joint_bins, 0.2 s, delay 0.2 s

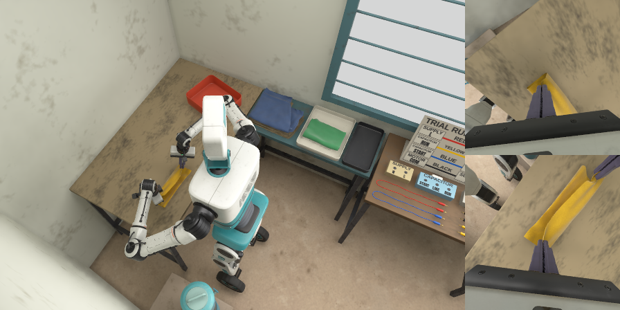R joints 66 43 -85 116 64 -77 -46, 415 -125 861, 14 13 -98, 86 47 19, 2. L joints 57 38 -74 112 60 -85 -51, 424 107 860, 14 -14 -98, 85 -50 19, 2. Torso joints 408. Base. Camera -357 589 2596, 27 -45 -85, -89 -46 -4

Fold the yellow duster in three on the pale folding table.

123 138 124 138 114 142 114 5 123 137 125 137 120 142 113 0 128 128 128 128
